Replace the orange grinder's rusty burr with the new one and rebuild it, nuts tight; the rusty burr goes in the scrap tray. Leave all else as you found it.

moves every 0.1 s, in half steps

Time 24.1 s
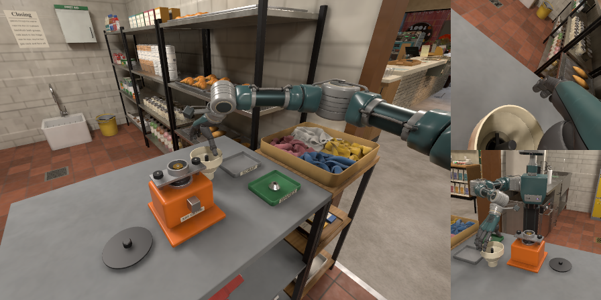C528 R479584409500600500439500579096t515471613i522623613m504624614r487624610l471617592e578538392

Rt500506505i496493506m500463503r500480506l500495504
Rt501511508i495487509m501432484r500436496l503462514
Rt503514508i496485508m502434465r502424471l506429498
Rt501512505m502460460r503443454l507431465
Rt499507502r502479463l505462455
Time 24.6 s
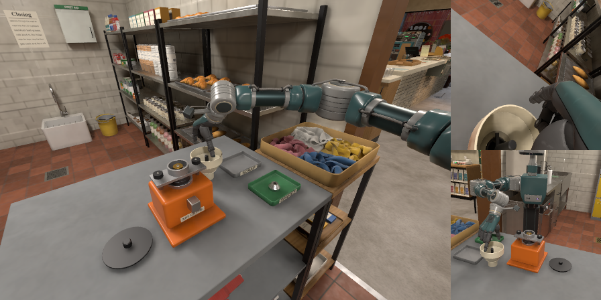C528 R479584409500600500439500579075t517487622i516607623m506546581r489542579l478540579e578538392

Rt498503501r501495481l502491472
Rm500499496
Rm500499498r500499497l501500498
Rr500500498l500500498
Rl500500498
Ri499497501l500501498
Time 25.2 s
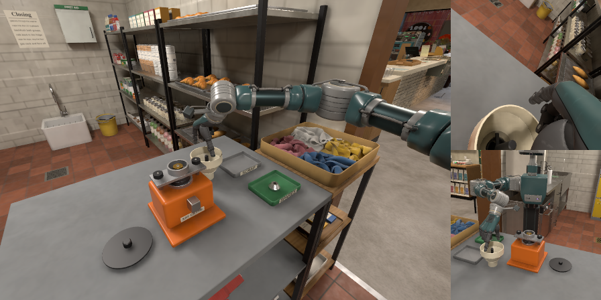C528 R479584409500600500439500579072t515488623i516606623m506543574r490540567l479538561e578538392

R499490484t500506501i499487502
R499478465t500511502i499482502
R499460441t500512501
R499448421t500512500i500489500e489468491
R498442408t500510500i500490500
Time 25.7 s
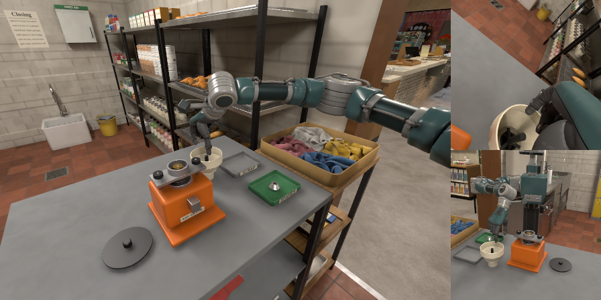C528 R479575396500600500439500579046t515503625i515585626m506543574r490540567l479539560e577534392

R498444405t500511500i500489500
R498450408t500511500i500489500
R499454412t500510500i500495500
R500472431t500509500i500494500
R500494456t500509500
